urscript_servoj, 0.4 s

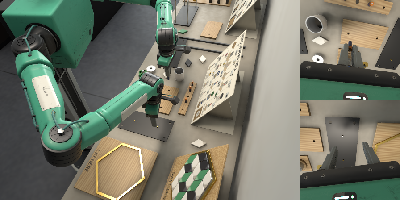R joints 83 55 -100 117 -101 78 -117, 498 -254 129, 0 0 -100, 0 -100 0, 60. L joints 72 19 -83 102 72 -94 69, 521 2 147, 1 0 -100, -21 -98 0, 9. Torso joints 773. Base. Camera 661 -842 975, -18 62 -77, 98 17 -10
servoj([1.4573, 0.9616, -1.7493, 2.0368, -1.7543, 1.3574, -2.0446]) # right
rq_move(116) # right
servoj([1.2494, 0.3392, -1.4422, 1.7807, 1.2610, -1.6451, 1.1988]) # left
rq_move(234) # left
set_torso([0.773])
set_base([0.000, 0.000, 0.0000])

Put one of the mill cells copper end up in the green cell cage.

servoj([1.4558, 0.9608, -1.7502, 2.0352, -1.7564, 1.3559, -2.0447]) # right
servoj([1.2514, 0.4107, -1.4152, 2.0752, 1.3158, -1.7327, 1.4105]) # left
rq_move(255) # left
set_torso([0.774])
set_base([0.000, 0.000, 0.0001])
